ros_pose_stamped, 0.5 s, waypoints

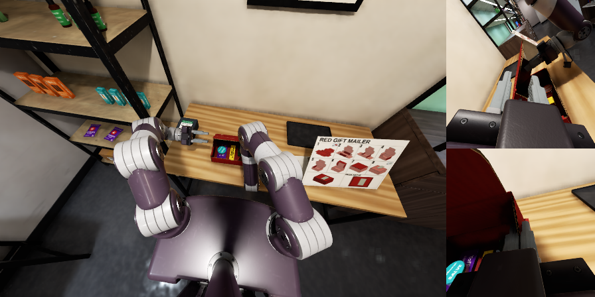R 474 -106 126, 99 -5 -14, -6 -100 -5, 6. L 450 153 217, -1 -100 0, -72 0 -69, 30. Base. Camera 11 10 832, 53 7 -85, 12 -99 0
right_pose: {position: {x: 0.4739, y: -0.1056, z: 0.1256}, orientation: {x: 0.754, y: -0.036, z: 0.656, w: 0.001}}
right_gripper: {position: 0.0064}
left_pose: {position: {x: 0.4503, y: 0.1525, z: 0.2165}, orientation: {x: 0.275, y: -0.651, z: 0.650, w: 0.279}}
left_gripper: {position: 0.0301}
base: {forward: 0.0000, left: 0.0000, turn_left: 0.000}

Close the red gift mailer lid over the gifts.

right_pose: {position: {x: 0.4745, y: -0.1050, z: 0.1250}, orientation: {x: 0.754, y: -0.037, z: 0.655, w: -0.001}}
right_gripper: {position: 0.0004}
left_pose: {position: {x: 0.4572, y: 0.1337, z: 0.2136}, orientation: {x: 0.268, y: -0.654, z: 0.649, w: 0.280}}
left_gripper: {position: 0.0241}
base: {forward: 0.0000, left: -0.0001, turn_left: 0.000}
